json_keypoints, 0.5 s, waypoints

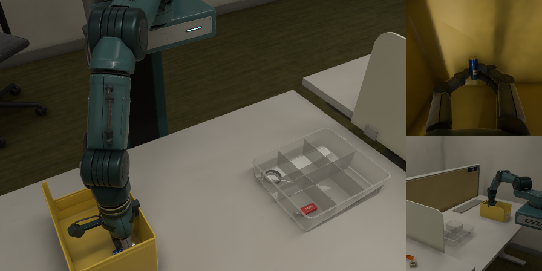R 527 -261 17, 0 0 -100, -100 1 0, 10, tips 0 -13 121, 10 11 123, -10 12 123. Camera 1018 -356 707, -67 38 -64, 50 87 -1
{"arm": {"points": [526.3, -261.2, 137.4, 541.4, -261.4, 17.5, 511.8, -261.0, 17.4], "thumb": [0.0, -12.6, 121.4], "index": [9.7, 11.4, 122.6], "middle": [-9.7, 11.6, 122.6]}}

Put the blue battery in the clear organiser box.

{"arm": {"points": [526.2, -262.0, 161.9, 536.5, -262.1, 41.9, 516.5, -261.9, 41.9], "thumb": [0.0, -3.0, 117.4], "index": [9.7, 4.2, 120.2], "middle": [-9.7, 4.4, 120.2]}}
